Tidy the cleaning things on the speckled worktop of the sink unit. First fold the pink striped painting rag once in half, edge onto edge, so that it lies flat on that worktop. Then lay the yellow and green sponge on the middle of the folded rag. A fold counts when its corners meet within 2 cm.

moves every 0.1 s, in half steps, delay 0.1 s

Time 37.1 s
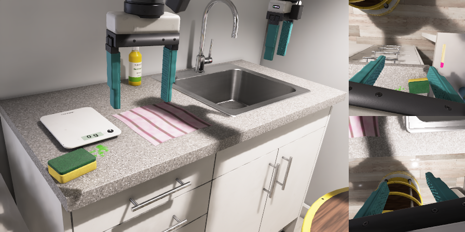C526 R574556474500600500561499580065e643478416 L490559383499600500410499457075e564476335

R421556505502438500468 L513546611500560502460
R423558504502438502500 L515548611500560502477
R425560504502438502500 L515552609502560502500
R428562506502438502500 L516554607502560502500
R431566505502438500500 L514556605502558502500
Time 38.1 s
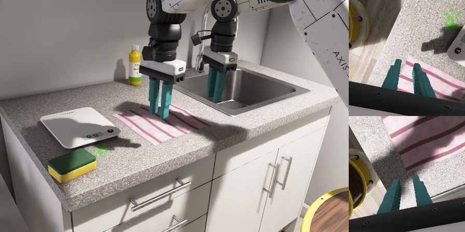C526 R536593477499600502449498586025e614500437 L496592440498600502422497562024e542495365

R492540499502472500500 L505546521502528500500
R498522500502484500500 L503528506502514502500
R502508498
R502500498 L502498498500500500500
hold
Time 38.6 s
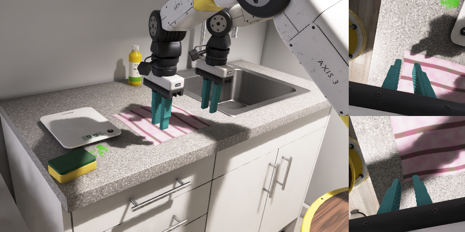C526 R534601477498600503434497575025e612505440 L497601444498600503434496575024e538500370

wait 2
R504498499
R505496497 L503496496
hold
R502498498
hold
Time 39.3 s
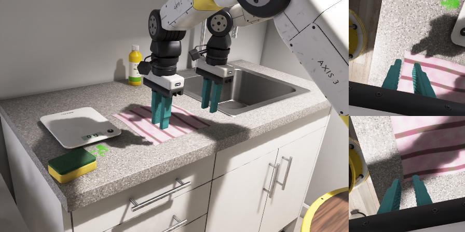C526 R534601477498600503435497576025e612504440 L497601444498600503434497575024e538500370

hold
R504518499 L502518500
R505540497 L502540500
R505548497 L502550502
R504546499 L502546500
R504538499 L502536500
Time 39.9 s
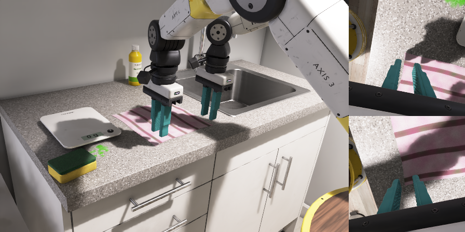C526 R534608476498600503435497576025e611506441 L497608444498600502434497575024e536503372

R504526499 L502526498
R502516498 L504516499
R502510500 L502510498
hold
L502502498500502500500
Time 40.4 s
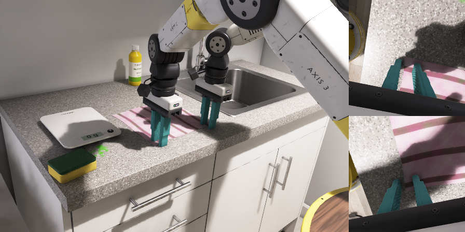C526 R535615476498600503435497576025e609509442 L497615445498600503434497575024e535505373

hold
hold
R500502500500500500491 L500502500500500500492
R500502502500500500484 L500502502500500500485
R500502502 L500502502
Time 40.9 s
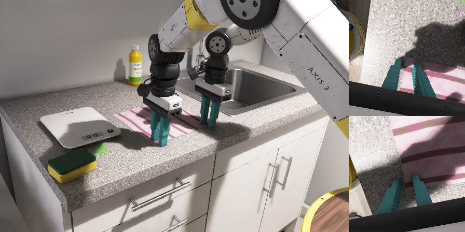C526 R534615477498600503435496576026e609509442 L496615445498600503435496576024e535505373

R500502502500500500475 L500502502500500500477
R500502500 L500502502
R500502502
L500502500
hold
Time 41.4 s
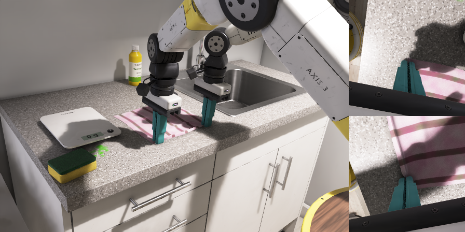C526 R534615478498600503435496576002e609510443 L496615446497600503435496576002e534506374

hold
R497486504 L495486503
R492468511 L490468511
R483448522507500507500 L483448522507500507500
R473436535514500514500 L473438533514500512500
R464438545520500517500 L464440543518500517500
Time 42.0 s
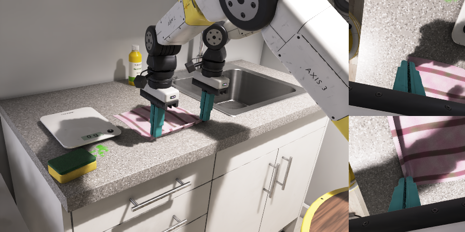C526 R531609480496600505435494576002e609509442 L493609449496600505435493575002e535505374

R456450555522500517500 L456452555520498519500
R449470562522498519500 L449470560522500519500
R444486567522498519500 L447486563522500519500
R444504567522500519500 L447502565522500519500
R449518564522500519500 L447516563522500519500
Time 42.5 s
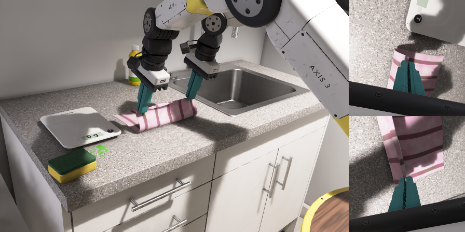C526 R518598496480595523437469571002e607509441 L481598464480595523437470572002e536505375

R452530558522500519500 L452530556522500519500
R459536551520500517500 L459536549520500519500
R468536540514500512500 L469534538514500512500
R478532529509500507500 L478530527509500507500
R485526518 L484526516
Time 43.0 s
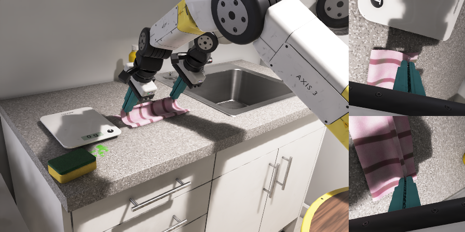C526 R505606511466586538443449565002e601518443 L468606479467586539443449565002e533513382

R492518511 L490518511
R497508506 L497508504
hold
R504498499 L502498498
hold
